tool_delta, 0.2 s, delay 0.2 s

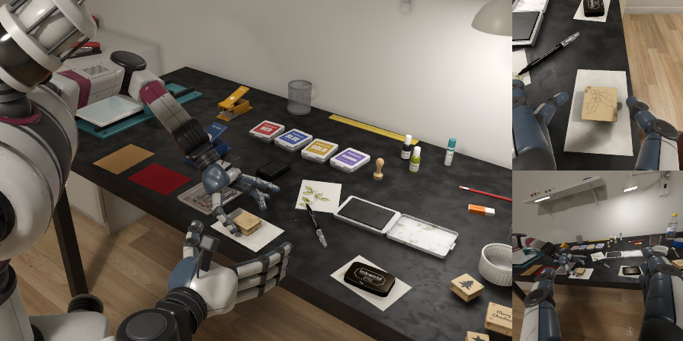R -27 522 638, 41 7 91, 90 10 -42, 126, tips 0 -75 145, 23 74 147, 0 74 147, -23 74 147. L -22 759 1040, 58 68 -44, -65 7 -75, 89, tips 0 54 145, 23 -101 130, 0 -53 147, -23 -98 134. Camera 795, 0 52 85, 100 0 0

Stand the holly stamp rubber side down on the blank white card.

R500500500 L536496458500500500504t500503500i500498499m500498500r500496496
